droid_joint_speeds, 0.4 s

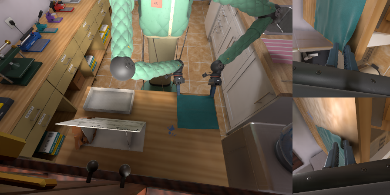R joints 78 -5 -136 119 14 -101 53, 458 152 24, 81 11 -57, -57 0 -82, 13. L joints -39 64 -13 133 -24 -39 171, 452 391 23, 82 -9 -57, -57 -1 -82, 14. Torso joints 824. Base. Camera 1025 20 868, -52 -10 -85, -11 99 -5

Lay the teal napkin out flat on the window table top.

[0.00, 0.00, 0.00, 0.00, 0.00, -0.01, 0.00, 0.88, -0.01, 0.00, 0.00, 0.00, -0.01, 0.00, 0.01, 0.88, -0.001, 0.000, 0.000, 0.000]
